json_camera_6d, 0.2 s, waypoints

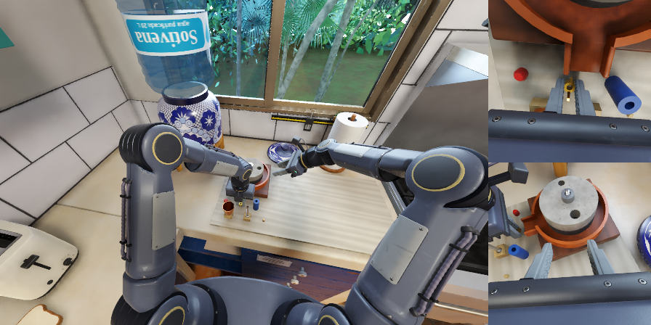R 146 28 731, -63 28 73, 45 -63 63, 50. L -15 181 754, 0 71 71, 98 14 -14, 15. Base. Camera 694, 0 -71 -71
{"right": {"position": [0.146, 0.028, 0.731], "rotation": [-0.634, -0.725, -0.269, 0.451, -0.629, 0.634], "gripper": 0.050}, "left": {"position": [-0.015, 0.181, 0.754], "rotation": [0.196, -0.691, 0.695, 0.981, 0.139, -0.138], "gripper": 0.015}, "base": [0.000, 0.000, 0.000]}

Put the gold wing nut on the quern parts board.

{"right": {"position": [0.146, 0.028, 0.731], "rotation": [-0.634, -0.725, -0.269, 0.451, -0.629, 0.634], "gripper": 0.050}, "left": {"position": [-0.016, 0.182, 0.757], "rotation": [0.196, -0.691, 0.696, 0.981, 0.139, -0.138], "gripper": 0.000}, "base": [0.000, 0.000, 0.000]}
